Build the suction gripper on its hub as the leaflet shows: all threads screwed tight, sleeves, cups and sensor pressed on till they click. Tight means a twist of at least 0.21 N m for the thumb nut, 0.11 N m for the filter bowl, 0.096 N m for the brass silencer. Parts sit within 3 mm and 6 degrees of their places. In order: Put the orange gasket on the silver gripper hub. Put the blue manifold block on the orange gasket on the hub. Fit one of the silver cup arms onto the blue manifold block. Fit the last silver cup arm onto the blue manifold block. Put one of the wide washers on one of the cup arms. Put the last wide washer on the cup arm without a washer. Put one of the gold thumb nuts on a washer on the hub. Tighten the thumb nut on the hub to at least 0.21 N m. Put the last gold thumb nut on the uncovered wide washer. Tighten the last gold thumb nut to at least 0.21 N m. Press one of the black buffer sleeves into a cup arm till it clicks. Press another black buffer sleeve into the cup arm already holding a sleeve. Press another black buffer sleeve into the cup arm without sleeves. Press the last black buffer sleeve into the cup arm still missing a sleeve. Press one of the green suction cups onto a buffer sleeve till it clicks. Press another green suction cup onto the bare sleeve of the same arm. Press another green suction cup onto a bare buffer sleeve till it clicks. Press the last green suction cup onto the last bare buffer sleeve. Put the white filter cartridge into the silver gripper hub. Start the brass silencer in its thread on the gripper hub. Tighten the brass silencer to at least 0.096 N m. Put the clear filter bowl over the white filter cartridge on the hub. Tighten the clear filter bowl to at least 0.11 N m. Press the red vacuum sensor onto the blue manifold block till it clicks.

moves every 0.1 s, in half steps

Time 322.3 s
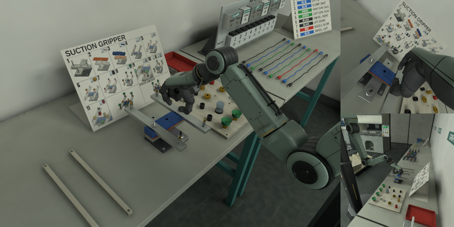C538 R509643433499600503424497565018t522530629i523582631m508553589r487548580e588618354

R576500570500490500500
R576504570500490500500
R577506572500490500500
R577508572500490500500
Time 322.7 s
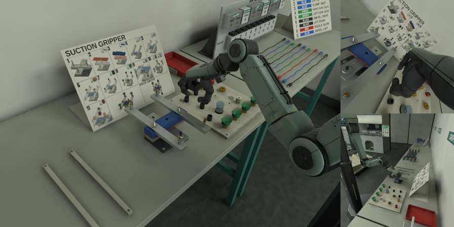C538 R528644451497600503419496558018t522530629i523582631m508553589r487548580e592616362

R577508572500490500500
R578512569500490500500
R578514569500490500500
R576518570500492500500
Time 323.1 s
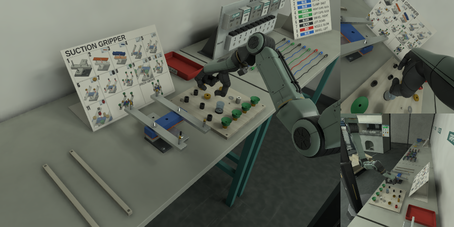C538 R546647467497600502414496551018t522530629i523582631m508553589r487548580e596613372

R575520569500492500500
R574526567502490499500
R573530568502490499500
R569536565500490500500
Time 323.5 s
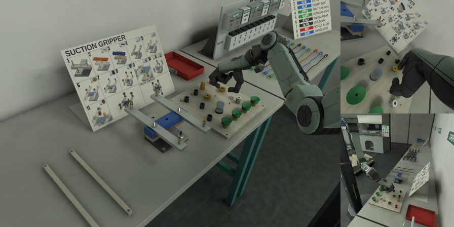C538 R562653482496600502411496545018t522530629i523582631m508553589r487548580e601607385

R566542560500492500500
R556550549502494499500
R542554536
R525546521
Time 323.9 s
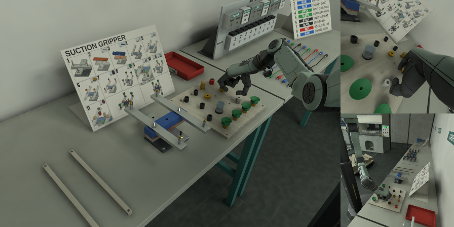C538 R573665492496600501409496541018t522530629i523582631m508553589r487548580e606598397

R508532507
R501516502
R498506501
R497502499
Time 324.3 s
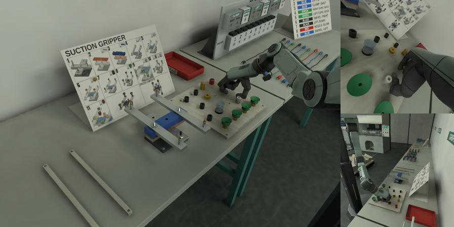C538 R573668493497600502409496541018t522530629i523582631m508553589r487548580e607596399

R499502498
hold
hold
R500512500499500498500
R500524500t500502500i500498500
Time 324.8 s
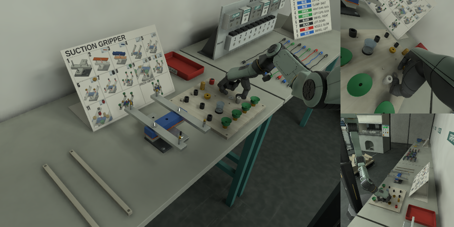C538 R573668493497600502409496541018t522530629i523582631m508553589r487548580e606596399

R498518501t500505500i501494500
R500504500500498500500t500509500i501491500
R501504497t500511500
Ri501495500
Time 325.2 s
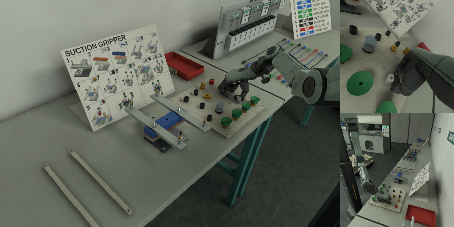C538 R573671493497600501409497540007t522538629i524574630m508553589r487548580e606595401

Rt500499500i500499500
Rt500496499i500497499m500500498r500500498
Rt500496498i500496498m500500496r500500496
R499504498t500500499i501495499
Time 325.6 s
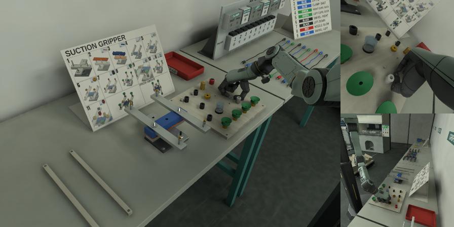C538 R573671493497600501409497541007t522536628i524573630m508553587r487548578e606595401

Rm500500496r500500496
Rm500500496r500500497
Rm500500496r500500497
Ri500496499m500500496r500501497
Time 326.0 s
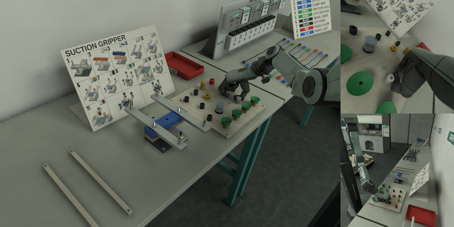C538 R573671493497600501409497541007t522537628i524572630m508553582r487548574e606595401

Rm500500496r500501497
R499496498
R499488498m500501498r500501498
R499476498
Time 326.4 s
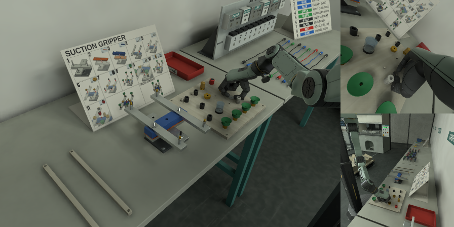C538 R573670492497600501409497541007t522536629i524572631m508553578r487550571e606596400

R495464496500502500500t500500499i500497498
R485450485500504500500m500500502r500500501
R473442476500506500500m500499503r500500502
R459442465500508500500i500498499m500499503
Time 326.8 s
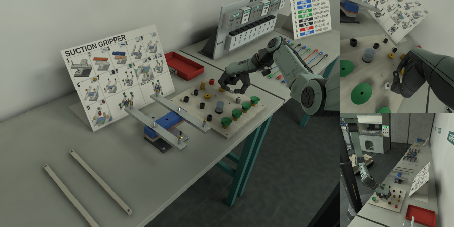C538 R570659490497600502410497543008t522536628i524571630m508553580r487550571e605601394

R446448454498512501500t500501499
R436454444498512501500t500503499i500497499
R429458436500512500500m500500499r500500499
R426466433500514500500i501496499m500501498
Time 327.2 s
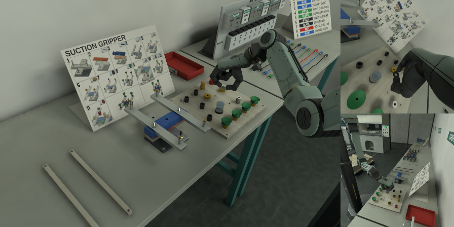C538 R557649478497600502414497551007t522536629i524572631m508553581r487550572e600609382

R422472431498514501500t500503499r500500498
R420478432498512501500i501495498m500501498
R420482432499512498500r500501499
R420486432500514500500
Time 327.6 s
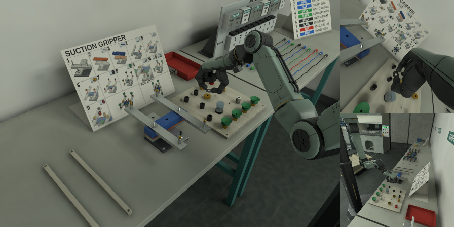C538 R539644463498600502420497560007t522536629i524571631m508554578r487550570e594614370

R419490430500514500500
R422494431500512500500
R427496435498510501500
R435500442498508501500
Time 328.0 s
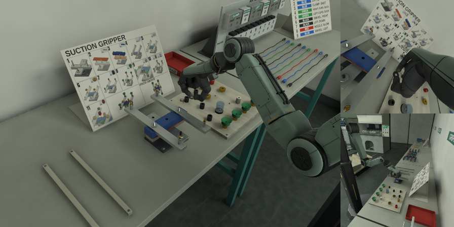C538 R522642448499600503426497568007t522536629i524571631m508554578r487551569e590616361

R448506453
R463508465501502502500
R478510480
R490510490i500496498
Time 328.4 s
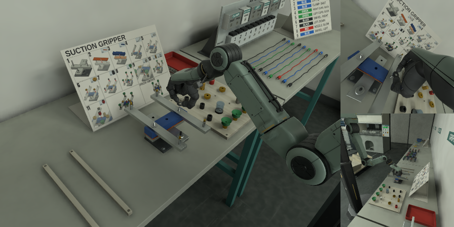C538 R514643440498600503428497570007t522536629i524571631m508554578r487551569e588617356

R495510496t500502498
R499508498t500501499i500497499m500499502r500499501
R500506500r500499502
Rm500499503r500499503
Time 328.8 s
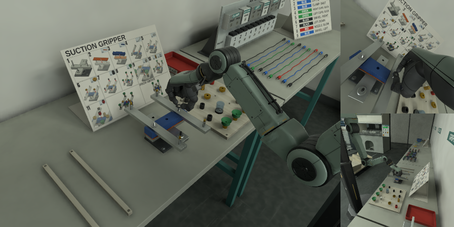C538 R513645439498600503428497569007t522536629i524572631m508553580r487550570e589618356

R500502500i501497498
hold
hold
hold
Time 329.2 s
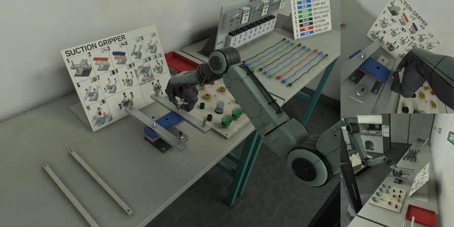C538 R513646439498600503428496569007t522536629i524571631m508553581r487550573e589618356

hold
R502502499503500501500
R502504499
R500504500
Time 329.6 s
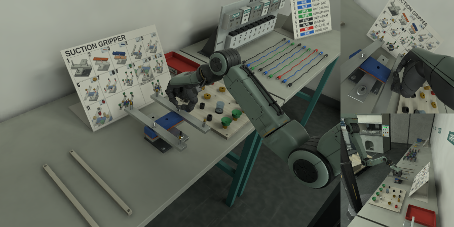C538 R513646439498600504428495569007t522536629i524571631m508553581r487550573e589618355

R498504501
R500506500
R500508500
R500510500
